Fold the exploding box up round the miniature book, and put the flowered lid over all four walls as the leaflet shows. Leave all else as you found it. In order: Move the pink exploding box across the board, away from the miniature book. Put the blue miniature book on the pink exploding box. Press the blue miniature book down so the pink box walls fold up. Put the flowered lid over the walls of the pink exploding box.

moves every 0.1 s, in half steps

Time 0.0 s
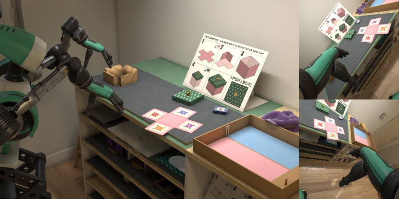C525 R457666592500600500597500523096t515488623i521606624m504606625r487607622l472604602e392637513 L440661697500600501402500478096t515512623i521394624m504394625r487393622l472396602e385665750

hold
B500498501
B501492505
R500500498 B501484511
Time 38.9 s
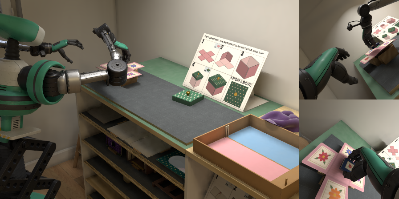C525 R459685783500600500579500562038t515519624i521571625m504572625r487573622l472568609e463665690 L398679797571566524437575480083t515503624i521404625m504405625r487404622l472403606e265653779

R500498500
hold
hold
R500496498
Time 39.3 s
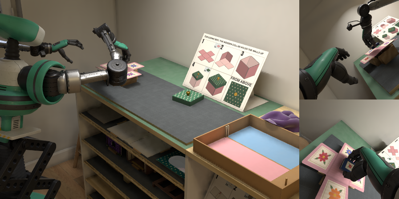C525 R459685783500600500579500562038t515519624i521571625m504572625r487573622l472568609e463665690 L398679797571566524437575480083t515502624i521404625m504405625r487404622l472403606e265653779

hold
hold
hold
R496516502
R494532506
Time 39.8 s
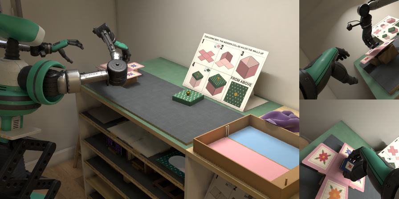C525 R459686783500600500579500562038t515519624i521571625m504572625r487573622l472568609e463666690 L398679797571566524437575480083t515502624i521404625m504405625r487404622l472403606e265653779

R494534506 L500500500
R494524504
R496518502
R498514500t501514498i500492499m500496499
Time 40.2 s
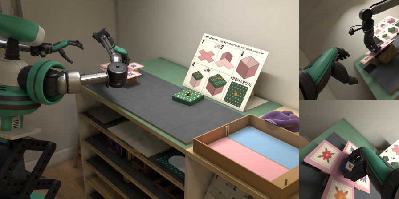C525 R457692784500600500579500562038t515519624i521571625m504572625r487573622l472568609e463668690 L398679797571566524437575480083t515502624i521404625m504405625r487404622l472403606e265653779

Rt500505500i500497500m500498500r500499500
Rt500499500i500501500m500501500r500501500l500501500
Rt500499500i500501500m500501500r500502500l500502500
Rt500499500i500502500m500502500r500502500l500503500
Rt500498500i500502500m500503500r500503500l500503500
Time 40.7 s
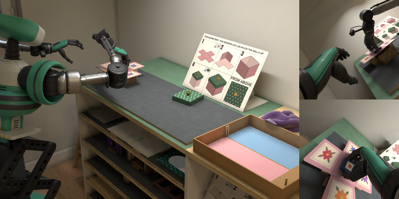C525 R457693784500600500579500562042t515516624i521574626m504573626r487575622l472570609e463669689 L398679797571566524437575480083t515502624i521404625m504405625r487404622l472403606e265653779

Rt500495500i500506500m500507500r500506500l500507500
Ri500506500m500507500r500506500l500512500
Rt500498500l500511500
Rm500503500
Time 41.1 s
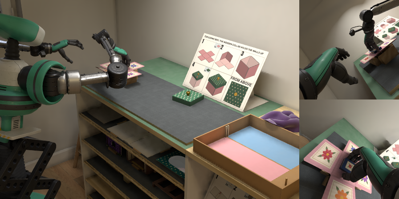C525 R457693784500600500579500562053t515512624i521580626m504580626r487581622l472582609e463669689 L398679797571566524437575480083t515502624i521404625m504405625r487404622l472403606e265653779

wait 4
Rm500499500
R500500498
hold
hold
hold
R500484500
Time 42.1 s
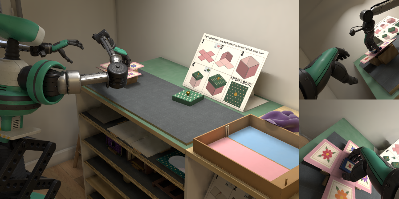C525 R457693784500600500579500562053t515512624i521580626m504581626r487581622l472584609e463669689 L398679797571566524437575480083t515502624i521404625m504405625r487404622l472403606e265653779

R502470500t500503500i500497500m500497500r500497500l500497500
R500470500t500509500i500491500m500491500r500492500l500492500
R498480500t500512500i500488500m500488500r500488500l500488500
Rt500511500i500494500m500495500r500495500l500490500
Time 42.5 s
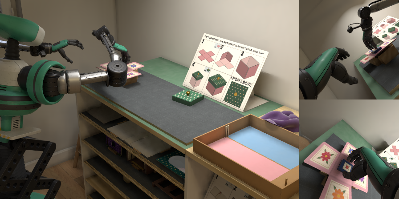C525 R457688784500600500579500562037t515520625i521572626m504572626r487573622l472575609e462667690 L398679797571566524437575480083t515502624i521404625m504405625r487404622l472403606e265653779

Rt500504500i500496500m500495500r500495500l501495500
Rt500505500i500495500m500494500r500494500l501495500
Rt500504500i500494500l500495500
Rt500505500i500494500m500494500r500494500l500495500
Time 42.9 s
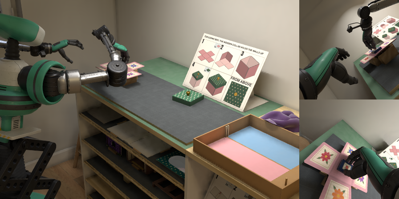C525 R458688784500600500579500562025t515526625i521566626m504566626r487567622l473568609e462667690 L398679797571566524437575480083t515502624i521404625m504405625r487404622l472403606e265653779

Rt500505500r500496500
Rt500505499i499497499m500498499l500498500
Rt500502500i500499500m500499500
hold
